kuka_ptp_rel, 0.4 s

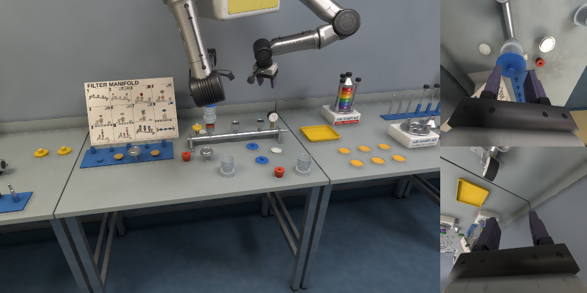R joints -57 23 -38 136 -42 -92 123, -10 -210 280, 9 -41 -91, 98 21 0, 53. L joints -30 7 -44 125 -16 -97 76, 116 42 244, 0 0 -100, -58 82 0, 42. Torso joints 683. Base. Camera -786 846 732, 61 -59 -52, -70 -71 -1

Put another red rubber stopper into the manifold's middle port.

R: PTP_REL {A1 -0.01, A2 0.06, A3 0.06, A4 0.04, A5 0.05, A6 -0.01, A7 -0.01}
L: PTP_REL {A1 -3.79, A2 6.71, A3 5.18, A4 5.91, A5 4.28, A6 1.44, A7 -1.55}
L: GRIP(57.6)
